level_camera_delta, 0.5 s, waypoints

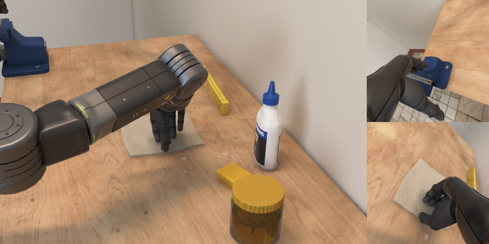R -47 497 810, 0 100 0, -26 0 97, 22, tips 15 28 124, 21 65 126, 4 65 125, -12 66 122, -28 68 109. L -499 324 1136, 0 100 0, -49 0 -87, 96, tips 15 12 123, 21 -106 124, 4 -106 125, -13 -107 122, -28 -104 102. Camera 1397, 0 49 87, 100 1 0

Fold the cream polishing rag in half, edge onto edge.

R500505501500498500491t500504500i500495500m500495500r500495500l500495500 L500500500
